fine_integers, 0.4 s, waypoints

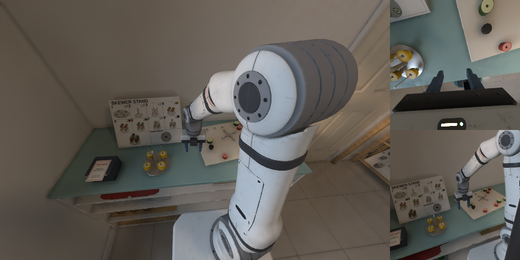R 421 113 141, 0 1 -100, -7 -100 -1, 56. Base. Camera 6 143 671, 72 -6 -69, -9 -100 0
42063,11318,14125,-31317,1113,-18,5611,0,0,0

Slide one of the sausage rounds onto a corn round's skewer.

43984,-5061,11333,-30978,5378,32,5611,-6,4,1
